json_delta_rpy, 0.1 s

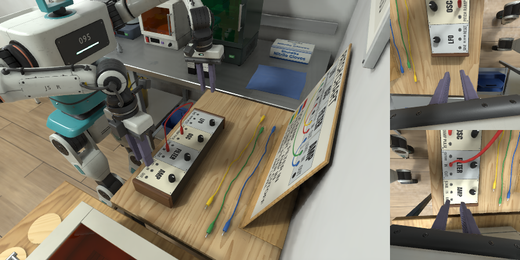R 529 -217 145, 8 1 -100, 99 -15 8, 28. L 533 173 147, 7 7 -99, -99 -13 -8, 28. Base. Camera 882 -509 657, -38 62 -69, 87 49 -4

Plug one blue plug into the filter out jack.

{"right": {"position": {"x": 8.0, "y": -2.0, "z": 0.7}, "rotation": {"roll": -2.3, "pitch": 1.0, "yaw": 1.6}}, "left": {"position": {"x": 8.4, "y": 7.2, "z": 0.5}, "rotation": {"roll": 2.6, "pitch": 1.0, "yaw": -1.5}}}
